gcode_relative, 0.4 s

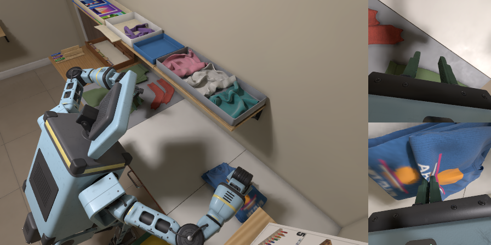R 589 -507 844, 28 7 -96, -2 100 7, 4. L 493 252 881, 21 -14 -97, -92 -35 -15, 40. Base. Camera 77 -658 1831, 44 49 -75, 77 -64 3

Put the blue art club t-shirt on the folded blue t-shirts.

T1 G91 G1 X-0.1 Y-5.5 Z-0.3 A-0.3 B0.0 C0.1 S1.9
